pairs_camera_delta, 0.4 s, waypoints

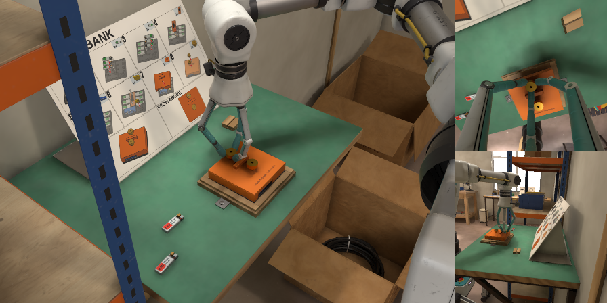R 8 2 1014, 1 75 66, 100 -5 4, 19, tips 0 -16 198, 13 8 199, -14 8 198. Camera 1582, -1 -75 -66

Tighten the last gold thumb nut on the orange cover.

position x=+0 y=+0 z=-1 rotation rx=+0.2 ry=+36.5 rz=+32.2 grip=-15 thumb thumb_x=+0 thumb_y=+7 thumb_z=-2 index index_x=-11 index_y=-4 index_z=-3 middle middle_x=+11 middle_y=-8 middle_z=-5
